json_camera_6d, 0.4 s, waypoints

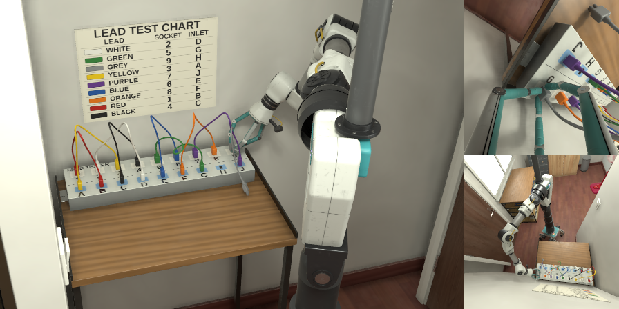R 6 -22 2257, -56 70 44, -77 -23 -60, 13, tips 0 -5 193, 15 6 196, -17 2 197. Base. Camera 2116, 3 -83 -56
{"arm": {"position": [0.006, -0.022, 2.257], "rotation": [0.316, 0.671, -0.671, -0.769, -0.232, -0.595], "gripper": 0.013, "thumb": [0.000, -0.005, 0.193], "index": [0.015, 0.006, 0.196], "middle": [-0.017, 0.002, 0.197]}, "base": [0.000, 0.000, 0.000]}

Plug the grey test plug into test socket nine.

{"arm": {"position": [0.005, -0.019, 2.257], "rotation": [0.317, 0.672, -0.670, -0.769, -0.232, -0.596], "gripper": 0.017, "thumb": [0.000, -0.008, 0.193], "index": [0.016, 0.007, 0.197], "middle": [-0.019, 0.003, 0.198]}, "base": [0.000, 0.000, 0.000]}
